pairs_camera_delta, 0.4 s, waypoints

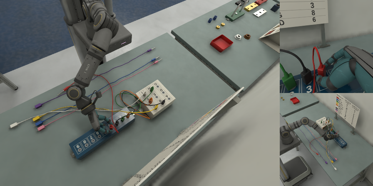R -137 159 678, 69 40 61, -3 85 -53, 11, tips 13 23 103, 14 57 105, 5 38 53. Base. Camera 747, 10 -48 -87

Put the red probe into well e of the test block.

position x=-6 y=-6 z=-8 grip=+2 thumb thumb_x=+0 thumb_y=-2 thumb_z=+1 index index_x=-1 index_y=+1 index_z=+0 middle middle_x=+0 middle_y=-1 middle_z=+8 | base forward=+0 left=+0 turn_left=+0.0
